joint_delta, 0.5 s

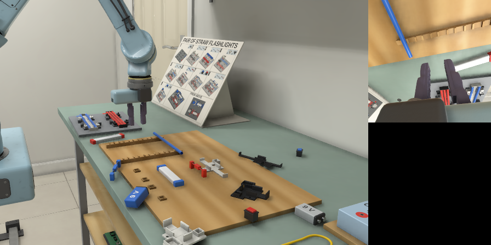R joints -31 37 -28 122 26 34 57, 480 64 65, 0 0 -100, -100 0 0, 22. Torso joints 526. Base. Camera 154 -877 333, 42 87 -27, 90 -44 0

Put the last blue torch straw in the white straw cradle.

R627531509432470538404500 B500500500
